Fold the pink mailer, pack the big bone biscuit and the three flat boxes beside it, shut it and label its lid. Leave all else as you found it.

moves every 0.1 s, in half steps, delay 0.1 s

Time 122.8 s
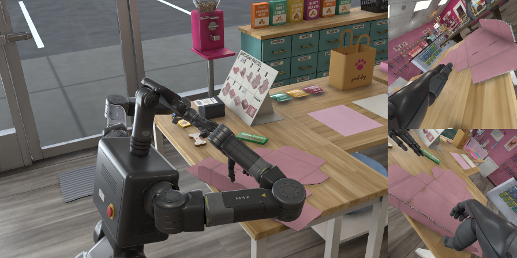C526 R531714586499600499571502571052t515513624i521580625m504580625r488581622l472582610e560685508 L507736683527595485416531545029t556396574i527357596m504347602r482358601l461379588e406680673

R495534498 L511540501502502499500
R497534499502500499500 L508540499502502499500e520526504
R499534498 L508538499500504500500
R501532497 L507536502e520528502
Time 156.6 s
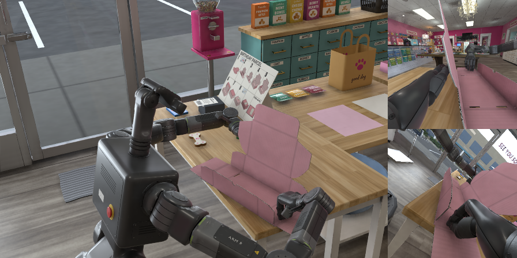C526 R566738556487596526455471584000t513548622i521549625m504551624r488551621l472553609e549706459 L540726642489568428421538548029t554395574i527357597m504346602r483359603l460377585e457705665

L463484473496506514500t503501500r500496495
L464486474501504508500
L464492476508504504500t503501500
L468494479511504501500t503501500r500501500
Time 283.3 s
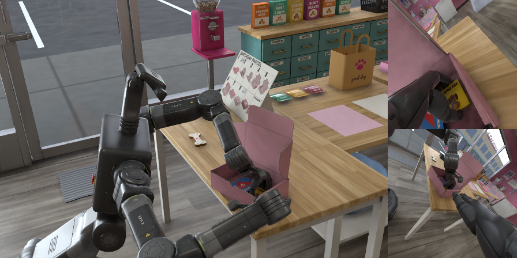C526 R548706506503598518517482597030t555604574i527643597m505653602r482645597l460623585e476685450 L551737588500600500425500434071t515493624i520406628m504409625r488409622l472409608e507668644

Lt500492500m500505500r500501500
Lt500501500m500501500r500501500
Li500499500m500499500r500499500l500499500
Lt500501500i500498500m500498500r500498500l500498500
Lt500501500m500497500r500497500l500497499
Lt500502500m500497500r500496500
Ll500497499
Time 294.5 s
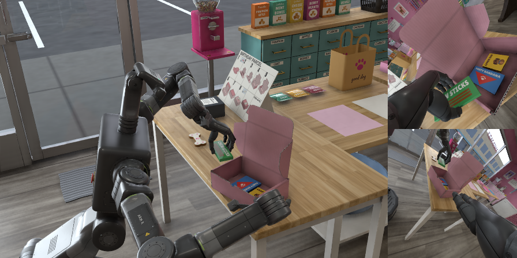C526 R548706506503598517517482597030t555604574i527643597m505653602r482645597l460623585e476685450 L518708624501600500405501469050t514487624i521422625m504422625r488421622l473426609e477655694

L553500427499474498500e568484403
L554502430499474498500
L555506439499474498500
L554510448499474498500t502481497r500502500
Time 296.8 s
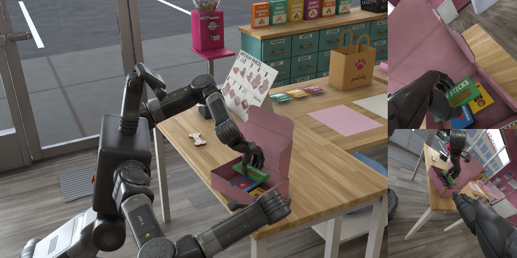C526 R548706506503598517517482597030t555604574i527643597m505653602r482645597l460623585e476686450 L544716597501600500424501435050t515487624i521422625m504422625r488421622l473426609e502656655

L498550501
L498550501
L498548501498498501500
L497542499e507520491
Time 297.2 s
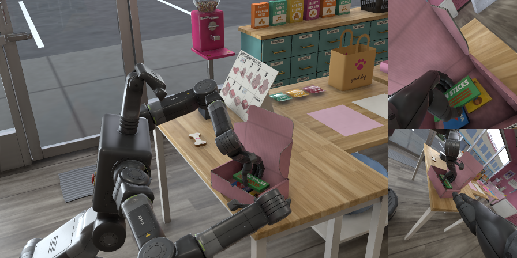C526 R548706506503598518517482597030t555604574i527643597m505653602r482645597l460623585e476686450 L544727597501600500425501434050t515487624i521422625m504422625r488421622l473426609e503661655

L498534501500500500500
L498522501
L498510501
hold
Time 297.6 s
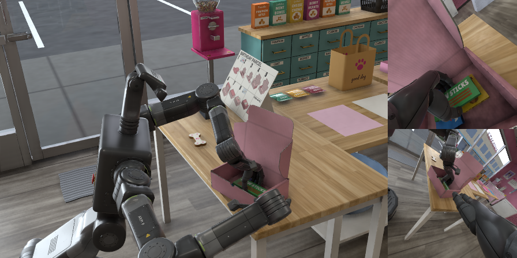C526 R548706506503598518517482597030t555604574i527643597m505653602r482645597l460623585e476686450 L544734597500600500425500434050t515487624i521422625m504422625r488421622l473426609e505665654

hold
Lt500486498i500507499m500505498
Lt500495500i500503500m500502500r500501500
Lt500501500i500499500m500499500r500499500l500499500
Lt500501500i500499500m500498500r500498500l500498500
Lt500501500i500498500m500498500r500497500l500497500
Lt500502500i500498500m500497500r500497500l500497500
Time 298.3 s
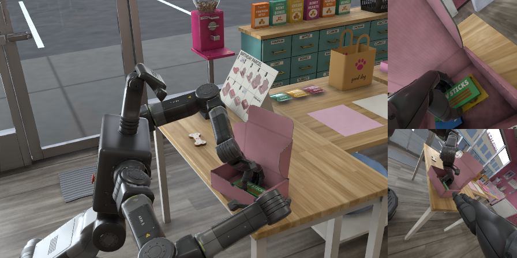C526 R548706506503598517517482597030t555604574i527643597m505653602r482645597l460623585e476686450 L544734597500600500425500434054t515489625i521420625m504420625r488420622l473424609e505665654

Lt500505500i500494500m500495500r500494500l500493500
Lt500507500i500492500m500492500r500492500l500489500
Lt500505500
hold
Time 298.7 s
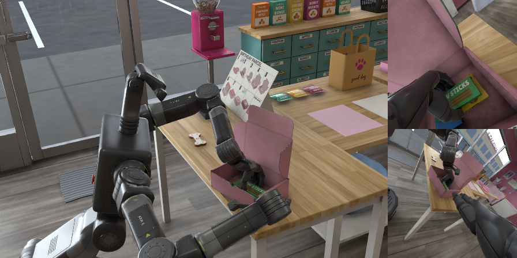C526 R548706506503598517517482597030t555604574i527643597m505653602r482645597l460623585e476686450 L544734597500600500425500434066t515494625i521413625m504413625r488413622l472414609e505665654

hold
Ll500499500
hold
Ll500498499
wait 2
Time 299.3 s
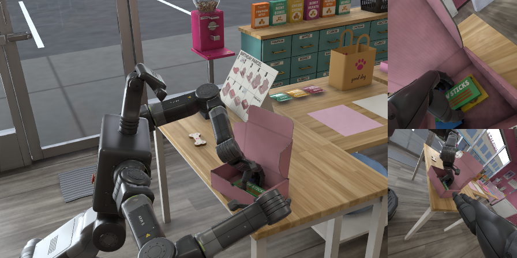C526 R548706506503598518517482597030t555604574i527643597m505653602r482645597l460623585e476686450 L544734597500600500425500434069t515496625i521412625m504411625r488411622l473411609e505665654

L496468501
L496436501
L499412503l499496499
L498410505e484452503
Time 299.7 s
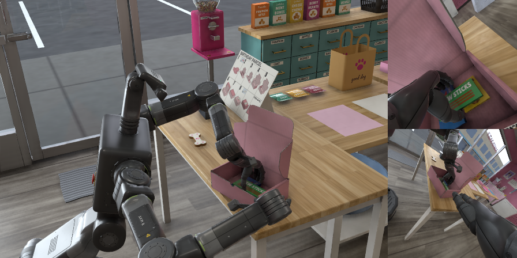C526 R548706506503598518517482597030t555604574i527643597m505653602r482645597l460623585e476686450 L544728597501600500425500434069t515496625i521412625m504411625r488411622l473413610e504662655

L496422508500504500500
L487444513500510500500
L462464532501518502500
L438474553500526500500
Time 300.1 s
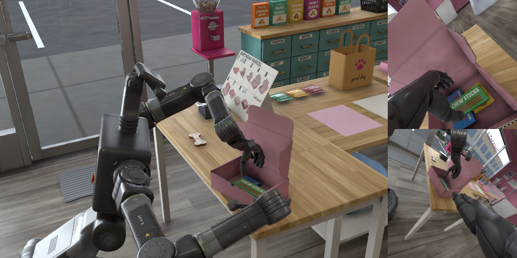C526 R548706506503598518517482597030t555604574i527643597m505653602r482645597l460623585e476685450 L543712598500600500423500437069t515496625i521412625m504411625r488411622l472409609e500654657

L425482570500528500500
L427488576500528500500e445494599
L435494575501528502500
L441496573501530502500
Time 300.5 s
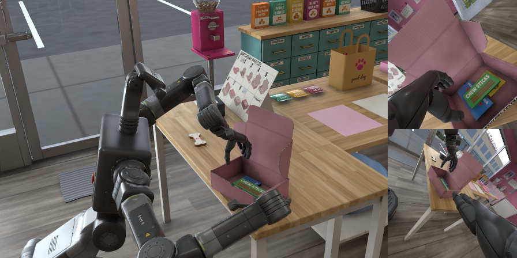C526 R548706506503598518517482597030t555604574i527643597m505653602r482645597l460623585e476686450 L530708611501600500412501452069t515496625i521412625m504411625r488411622l472409609e491652676

L443496575499530503500
L446494576498528501500
L448494577500528500500
L452498580500526500500e390534585
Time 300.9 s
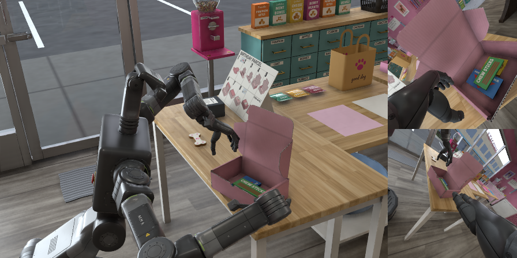C526 R548706506503598518517482597030t555604574i527643597m505653602r482645597l460623585e476686450 L518708626500600499404500472069t515496625i521412625m504411625r488411622l472409609e475656696

Re500498500 L459500584
L469502589
L483508593
L497502594500498500500
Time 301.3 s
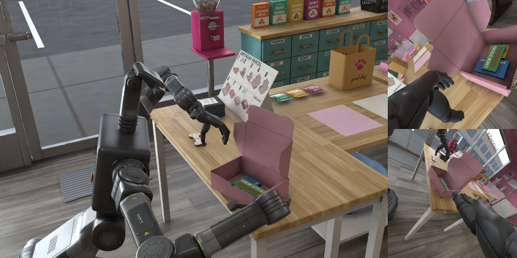C526 R547707506503598517517482597030t555604574i527643597m505653602r482645597l460623585e476685450 L509709643500600499401500483069t515496625i521412625m504411625r488411622l472409609e452665712

L497508594
L497510594502496499500
L490512592502496499500
L481512591500496500500
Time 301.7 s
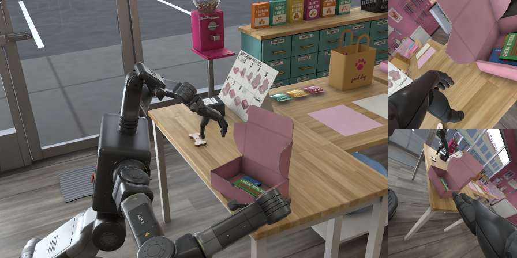C526 R548706506503598518517482597030t555604574i527643597m505653602r482645597l460623585e476685450 L509710662500600499402500482069t515496625i521412625m504411625r488411622l472409609e432675717

L472514590500494500500
L467516590500492500500e413540492
L461518590502492499500
L458520586500492500500e419542481
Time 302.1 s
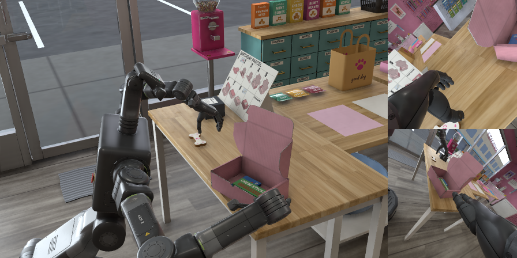C526 R548706506503598518517482597030t555604574i527643597m505653602r482645597l460623585e476686450 L504713681500600499402500478069t515496625i521412625m504411625r488411622l472409609e414682717

Re497492499 L460522579500492500500
L462530574500492500500e437532477
Re497492499 L463540564502492499500
L463558551501492502500e445530475
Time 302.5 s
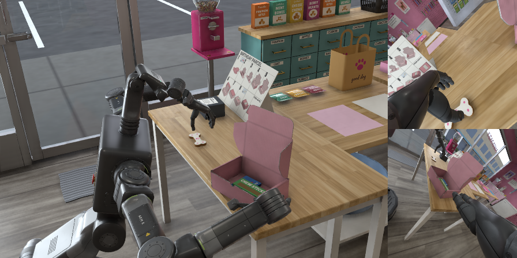C526 R548705506504598518517482597030t555604574i527643597m505653602r482645597l460623585e476686450 L496718698500600499404500473069t515496625i521412625m504411625r488411622l472409609e398689712

Re498492501 L473562533502494499500
L484572516500496500500e474514486
L495556504
L497552499500498500500
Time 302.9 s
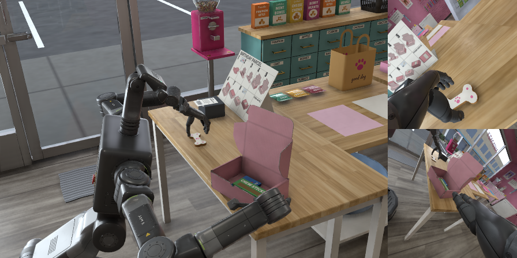C526 R548705506504598518517482597030t555604574i527643597m505653602r482645597l460623585e476685450 L490731706500600500405500468069t515496625i521412625m504411625r488411622l472409609e389692708

L500524500
hold
hold
hold
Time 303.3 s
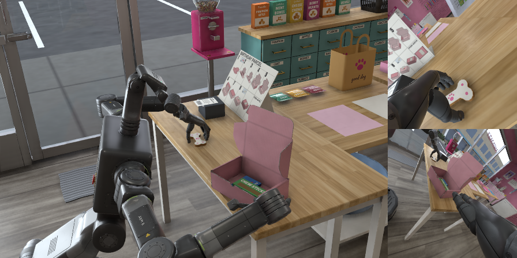C526 R548706506503598517517482597030t555604574i527643597m505653602r482645597l460623585e476686450 L490738706500600500405500468069t515496625i521412625m504411625r488411622l472409609e388693707

hold
hold
L499498498
L501498497
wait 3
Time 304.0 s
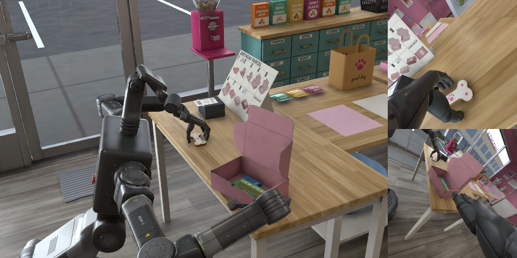C526 R548706506503598517517482597030t555604574i527643597m505653602r482645597l460623585e476686450 L490738705500600500405500468069t515496625i521412625m504411625r488411622l472409609e388693708

Lt500496500i500505500m500505500r500505500l500505501
hold
Lt500496500i500505500m500505500r500505500l500505500
Lt500496500i500505500m500505500r500505500l500504500
Lt500496500i500505500m500505500r500505500
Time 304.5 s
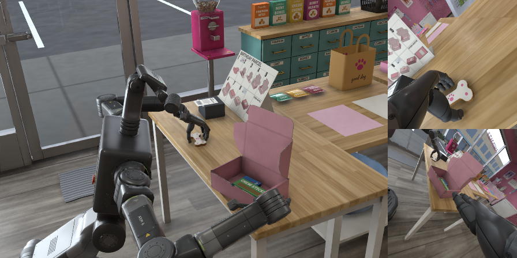C526 R548706506503598517517482597030t555604574i527643597m505653602r482645597l460623585e476686450 L490738705500600500405500468061t515492625i521416625m504416625r488416622l473414610e388693708

Lt500496500i500505500m500505500r500505500l500504500
Lt500496500i500505500m500505500r500505500l500504500
Lt500496500i500505500m500505500r500505500
Lt500496500i500505500m500505500r500505500l500504500
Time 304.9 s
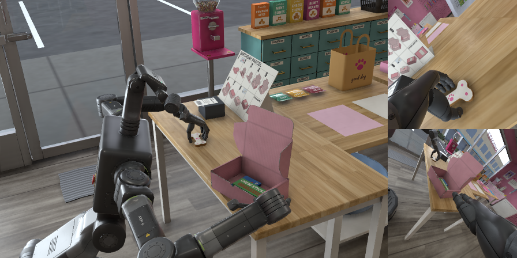C526 R548706506503598517517482597030t555604574i527643597m505653602r482645597l460623585e476686450 L490738705500600500405500468051t515488625i521422625m504422625r488421622l473420609e388693708

Lt500496500i500505500m500505500r500505500
Lt500495500i500505500m500505500r500505500l500504500
Lt499495500i500505500m500505500r500505500l500504500
Lt499495500i500505500m500505500r500505500l500504500
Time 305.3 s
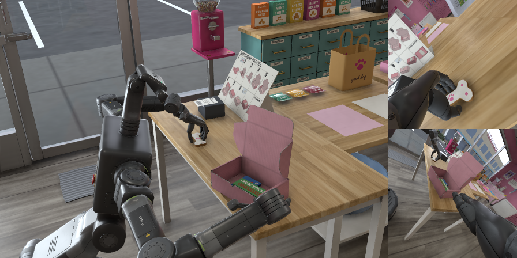C526 R548706506503598517517482597030t555604574i527643597m505653602r482645597l460623585e476686450 L490738705500600500405500468039t516483625i521429625m504428625r488428622l473424609e388693708

Lt500495500i500505500m500505500r500505500l500504500
Lt500495500i500505500m500505500r500506500l500504500
Lt500494500i500505500m500505500r500505500l500504500
Lt500494500i500505500m500506500r500506500l500505500
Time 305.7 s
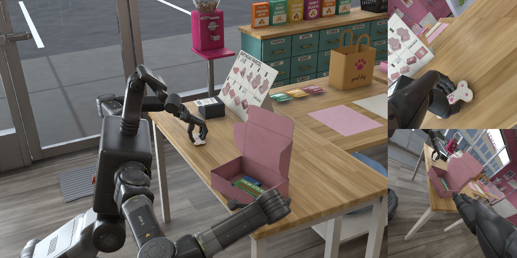C526 R548706506503598517517482597030t555604574i527643597m505653602r482645597l460623585e476686450 L490738705500600500405500468028t515477625i521434625m504434626r488434622l473429609e388693708

Lt500498500i500501500m500501500r500501500l500506500
Lt500493498i500503499m500501499r500502499l500509500
Lt501488497i499505498m500502498r500502499
Lt501485496i499507498m500503498
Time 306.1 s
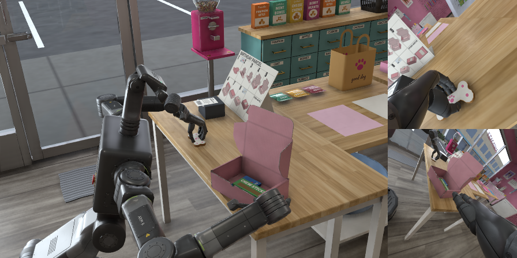C526 R548706506503598517517482597030t555604574i527643597m505653602r482645597l460623585e476686450 L490738705500600500405500468025t515476625i521436626m504436626r488437622l473436610e388693708

hold
Lt500486497i500508498m500504499l500501500
hold
hold
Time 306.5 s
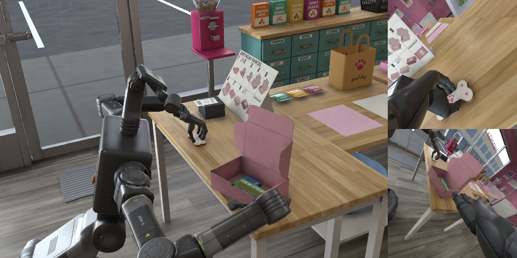C526 R548706506503598517517482597030t555604574i527643597m505653602r482645597l460623585e476686450 L490738705500600500405500468023t516474624i521436626m504436625r487437622l473440609e388693708

hold
L498474501
L501450502
L501434502
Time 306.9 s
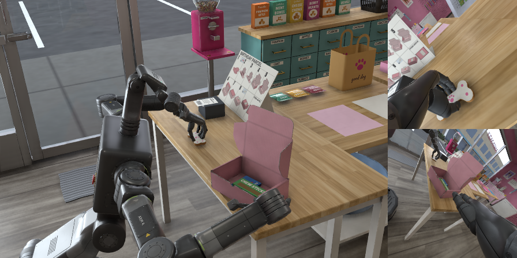C526 R548706506503598517517482597030t555604574i527643597m505653602r482645597l460623585e476686450 L490735706500600500405500468023t516474625i521436626m504437625r487437622l473441609e388692708

L501432497500502500500
L507438483500504500500
L518450466500506500500e536496517
L528458446500506500500
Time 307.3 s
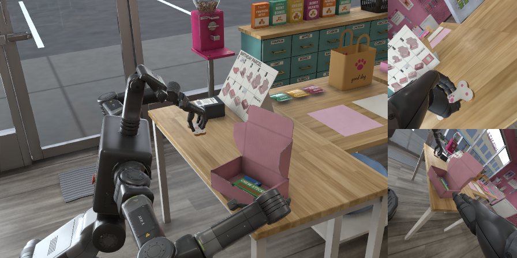C526 R548706506503598517517482597030t555604574i527643597m505653602r482645597l460623585e476686450 L491722704501600500405501469023t516474625i521436626m504437625r487437622l473441609e391691709

L537462430500508500500t499486496
L541468418500508500500
L544474413501508502500
L541476416498506501500
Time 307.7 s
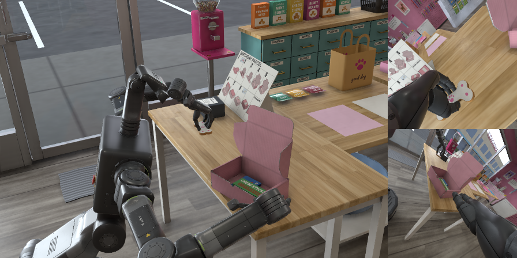C526 R548706506503598517517482597030t555604574i527643597m505653602r482645597l460623585e477686450 L499715689501600500403501474023t515474624i521436626m504437626r487437622l473441609e403688714

L534478421498506501500
L524480422500506500500
L514482423
L507482421499504498500e571466499
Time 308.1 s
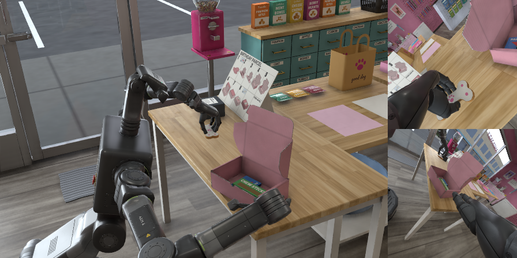C526 R548706506503598517517482597030t555604574i527643597m505653602r482645597l460623585e477686450 L506711672500600500402500478023t515474624i521436626m504437626r487437622l473441609e422681718

L502482421497504499500
L499484418500504500500
L498488416500504500500e587458483
L502490415500504500500
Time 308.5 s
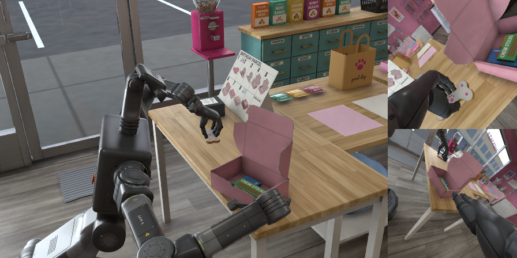C526 R548706506503598517517482597030t555604574i527643597m505653602r482645597l460623585e476686450 L507708655500600500402500481023t515474624i521436626m504437626r487437622l473441609e437675717

L507492417500504500500
L518494422498500501500e596460458
Re502506499 L528494429498496501500
L535496431500488500500e597460437
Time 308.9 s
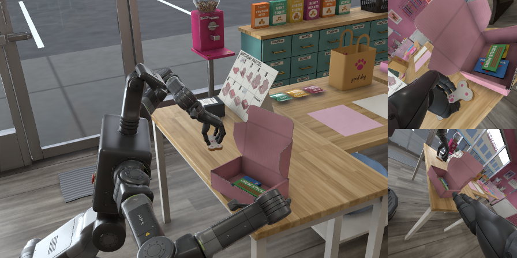C526 R548706506503598517517482597030t555604574i527643597m505653602r482645597l460623585e476685450 L510707638500600500402500482023t515474624i521436626m504437626r487437622l473441609e457666710

L540500431500480500500t498487497
L544492430499476498500
L542496431499476498500
L543500434500476500500
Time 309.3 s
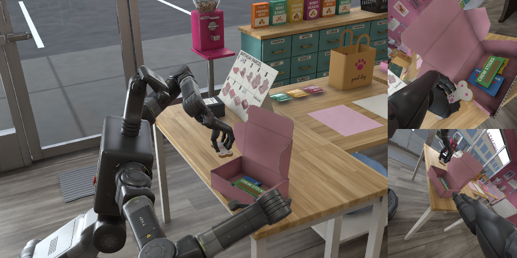C526 R548706506503598517517482597030t555604574i527643597m505653602r482645597l460623585e476686450 L519707624500600500405500468023t514475624i521437626m504437626r487437622l473441609e477658696

L546502438500476500500
L549502439500478500500e555486415
L553504439499478498500
L561504439499476498500
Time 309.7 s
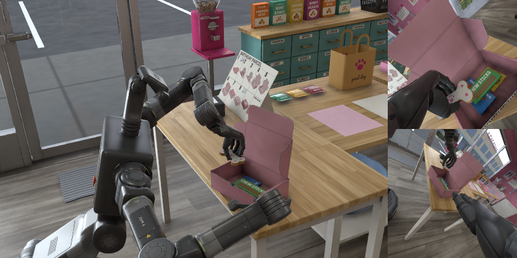C526 R548706506503598517517482597030t555604574i527643597m505653602r482645597l460623585e476686450 L530708610499600500412499453023t514475624i521437626m504437626r487437622l473441609e491655678

L568506440499476498500
L563510449499476498500
L551516463499478498500t500486497
L527528480499486498500
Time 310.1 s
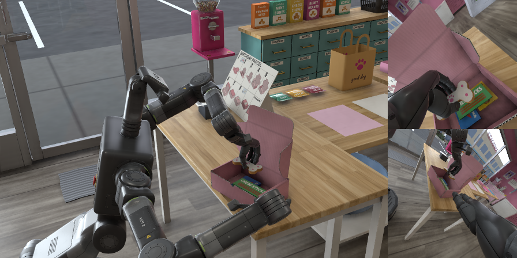C526 R548706506503598517517482597030t555604574i527643597m505653602r482645597l460623585e476686450 L543710599500600500422500438023t514475624i521437626m504437626r487437622l473441609e500656661

L510542492500494500500e512518479
L499560498
L497570499
L496570499499500498500
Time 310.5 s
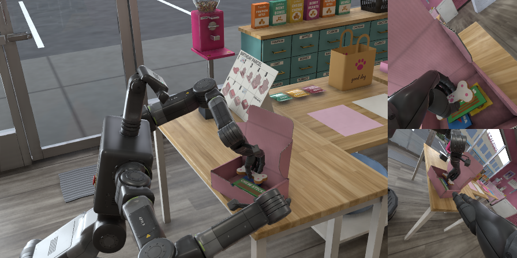C526 R548706506503598517517482597030t555604574i527643597m505653602r482645597l460623585e476686450 L546720596499600500425500434023t514475625i521437626m504437626r487437622l473441609e503660655

L499552503
L497526503
L496508501
hold
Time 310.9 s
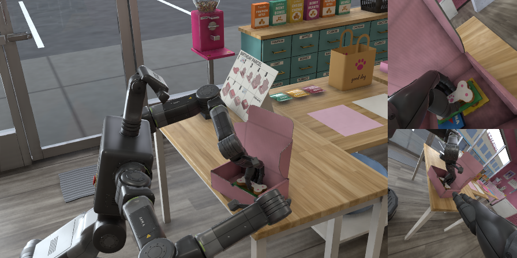C526 R548706506503598517517482597030t555604574i527643597m505653602r482645597l460623585e476686449 L546730596500600500425500434023t514475625i521437626m504437626r487437622l473441609e505667655

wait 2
Lt501486497
hold
L497496503
hold
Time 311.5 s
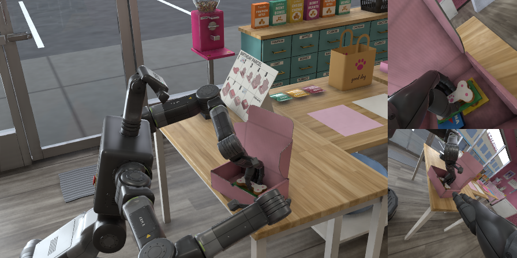C526 R548706506503598517517482597030t555604574i527643597m505653602r482645597l460623585e476686449 L546730596500600500425500434023t515475625i521437626m504437626r487437622l473441609e505667655

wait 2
L499498503
L499502503
L497504503
L496504501
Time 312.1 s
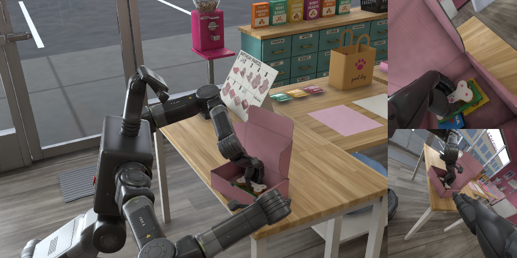C526 R548706506503598518517482597030t555604574i527643597m505653602r482645597l460623585e476686449 L546730597500600500425500434023t515474625i521437626m504437626r487437622l473441609e505667655

L498502501
hold
hold
hold
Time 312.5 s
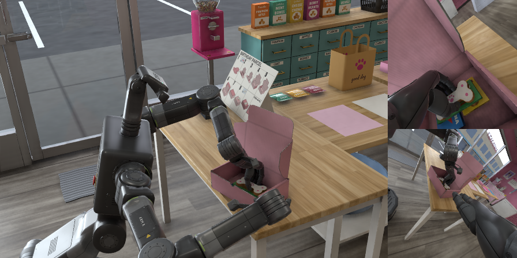C526 R548706506503598517517482597030t555604574i527643597m505653602r482645597l460623585e476686449 L546731597500600500425500434023t515474625i521437626m504437625r487437622l473441609e505667655

hold
L497500503
L497502503
L499504503
L498498501
hold
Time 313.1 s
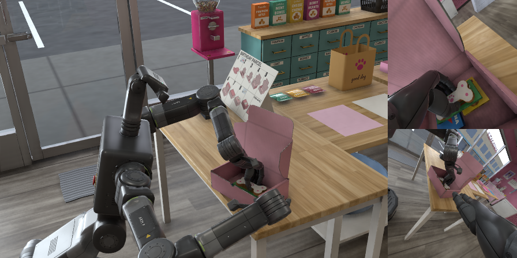C526 R548706506503598518517482597030t555604574i527643597m505653602r482645597l460623585e476686449 L546731597501600500425500434023t515475625i521437626m504437625r487437622l473441609e505668655

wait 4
L499498503t500492498i500505498m500502499r500501500
L499496503t500499500i500501500m500501500r500501500
Lt500501500i500499500m500499500r500499500l500499500
L498496501t500501500i500498500m500498500r500498500l500498500
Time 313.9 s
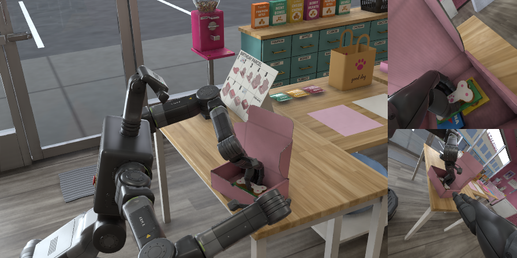C526 R548706506503598518517482597030t555604574i527643597m505653602r482645597l460623585e476686450 L546731597500600500425500434024t515476625i521436626m504436626r487437622l473441609e505668655

Lt500502500i500498500m500497500r500497500l500497500
Lt500502500i500497500m500497500r500497500l500496500
Lt500506500i500491500m500492500r500490500l500492500
Lt500510500i500487500m500487500r500487500l499483500
Lt500514500i500484500m500485500r501488500l499481500
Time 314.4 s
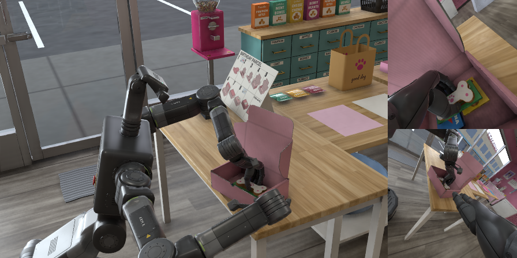C526 R548706506503598518517482597030t555604574i527643597m505653602r482645597l460623585e476686449 L546731597500600500425500434032t515479625i521432626m504432626r487432622l473436610e505668655

Lt500509500m500488500r500488499l500485500
hold
Ll501495499
hold
